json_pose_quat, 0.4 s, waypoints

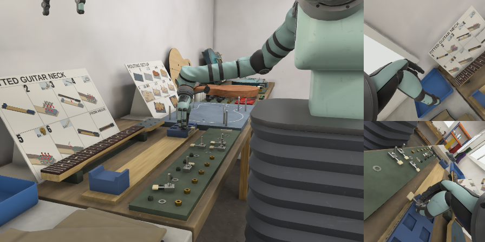R 438 -285 37, -3 0 -100, -2 100 0, 15, tips 12 25 104, 18 52 105, 4 52 105. L 509 254 400, 0 0 -100, -100 0 0, 47, tips 13 2 104, 12 -80 105, 5 -36 62. Base. Camera 77 774 329, 32 -92 -24, -94 -33 0
{"right": {"position": [0.438, -0.285, 0.037], "rotation": [0.016, 0.008, -1.000, -0.001], "gripper": 0.015, "thumb": [0.012, 0.025, 0.104], "index": [0.018, 0.052, 0.105], "middle": [0.004, 0.052, 0.105]}, "left": {"position": [0.509, 0.254, 0.400], "rotation": [0.000, -0.706, 0.708, -0.001], "gripper": 0.047, "thumb": [0.013, 0.002, 0.104], "index": [0.012, -0.080, 0.105], "middle": [0.005, -0.036, 0.062]}, "base": [0.000, 0.000, 0.000]}

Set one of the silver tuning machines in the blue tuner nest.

{"right": {"position": [0.438, -0.284, 0.035], "rotation": [0.015, 0.003, -1.000, -0.001], "gripper": 0.000, "thumb": [0.013, 0.040, 0.099], "index": [0.017, 0.042, 0.102], "middle": [0.003, 0.046, 0.103]}}
